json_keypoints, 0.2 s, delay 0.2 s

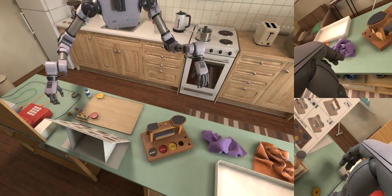R 456 -535 175, 1 0 -100, 97 -26 1, 58, tips 15 10 125, 24 83 125, 5 84 126, -11 40 66, -27 38 59. L 592 424 256, 0 0 -100, -100 0 0, 96, tips 15 12 123, 26 -105 124, 5 -106 125, -16 -106 122, -40 -102 103. Base. Camera 1269 -84 892, -68 15 -72, 23 97 -1
{"right": {"points": [455.1, -535.6, 295.0, 418.1, -524.9, 174.8, 493.8, -545.2, 175.2], "thumb": [15.2, 10.0, 124.7], "index": [23.8, 83.1, 125.3], "middle": [5.0, 83.5, 125.7], "ring": [-11.3, 39.8, 65.5], "little": [-27.1, 37.7, 59.3]}, "left": {"points": [592.5, 423.9, 376.0, 534.4, 423.9, 256.1, 650.4, 423.9, 255.9], "thumb": [15.0, 12.0, 123.1], "index": [25.9, -105.4, 124.4], "middle": [5.0, -106.2, 125.3], "ring": [-16.1, -106.3, 121.7], "little": [-39.7, -102.0, 103.2]}, "base": [0.0, 0.0, 0.000]}

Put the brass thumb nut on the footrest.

{"right": {"points": [455.3, -534.6, 294.6, 417.8, -524.1, 174.4, 494.0, -544.6, 174.8], "thumb": [15.3, 10.1, 124.7], "index": [24.1, 82.6, 125.2], "middle": [5.0, 84.0, 125.7], "ring": [-11.4, 39.7, 65.6], "little": [-27.4, 37.8, 58.8]}, "left": {"points": [592.0, 424.8, 376.1, 534.1, 424.6, 256.0, 650.1, 424.6, 256.1]}, "base": [-1.9, -1.9, -0.023]}
